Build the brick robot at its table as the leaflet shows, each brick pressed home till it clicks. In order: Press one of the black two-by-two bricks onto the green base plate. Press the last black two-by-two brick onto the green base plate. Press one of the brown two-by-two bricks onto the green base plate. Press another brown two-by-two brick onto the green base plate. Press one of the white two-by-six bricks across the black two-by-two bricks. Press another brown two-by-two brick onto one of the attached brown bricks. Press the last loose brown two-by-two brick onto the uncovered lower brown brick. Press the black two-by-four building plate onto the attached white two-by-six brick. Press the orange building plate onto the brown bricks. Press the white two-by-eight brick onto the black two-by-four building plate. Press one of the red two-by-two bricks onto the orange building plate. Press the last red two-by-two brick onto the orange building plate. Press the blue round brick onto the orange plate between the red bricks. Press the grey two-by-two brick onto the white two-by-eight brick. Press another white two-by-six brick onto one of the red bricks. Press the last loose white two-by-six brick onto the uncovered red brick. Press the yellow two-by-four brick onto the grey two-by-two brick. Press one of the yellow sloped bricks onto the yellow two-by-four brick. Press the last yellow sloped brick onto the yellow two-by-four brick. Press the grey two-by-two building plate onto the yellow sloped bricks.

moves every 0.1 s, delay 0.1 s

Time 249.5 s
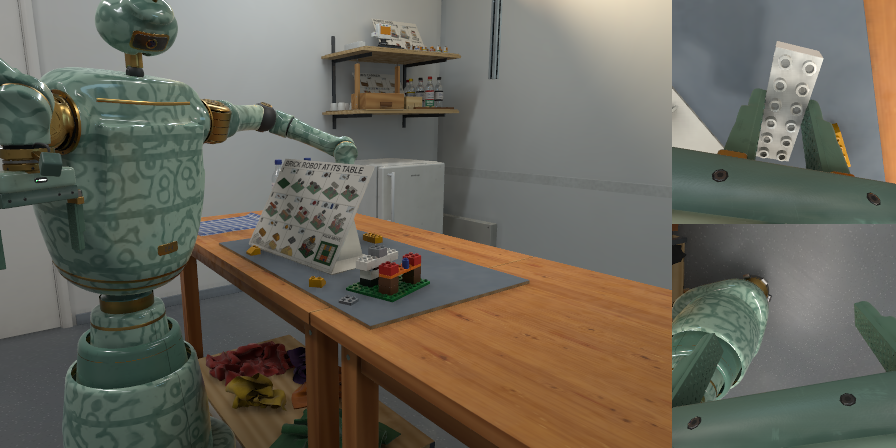C512 R390549427500600501454501411110e338443429 L509578656500600501600500502030e442496660

L525495450499491500500
L525494451500492500500
L525494451500492500500
L525494451499491499500
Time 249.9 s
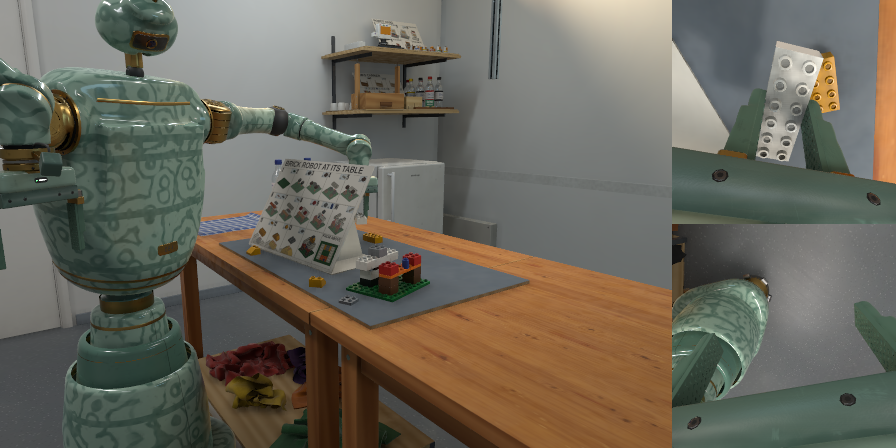C512 R390549427500600501454501411110e338443429 L519576634500600500599500515030e454499655

L525494450499491499500
L525494451500491500500
L525494451500492500500e535505470
L525495451500492500500
